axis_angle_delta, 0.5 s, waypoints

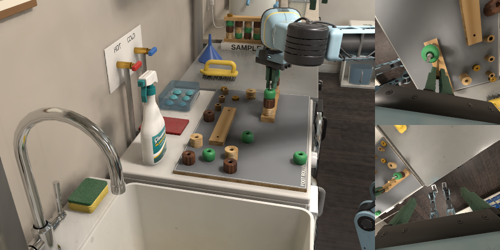R 428 -56 1173, 0 0 -100, 0 -100 0, 110. L 438 281 966, 1 0 -100, 98 -20 1, 9. Base. Camera -92 1441 1509, 53 -69 -48, -80 -59 -3

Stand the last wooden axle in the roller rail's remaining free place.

right position: 0.0 0.0 0.0
left position: 0.0 0.0 -0.1; gripper: 2.6
base: 0.0 0.0 0.0
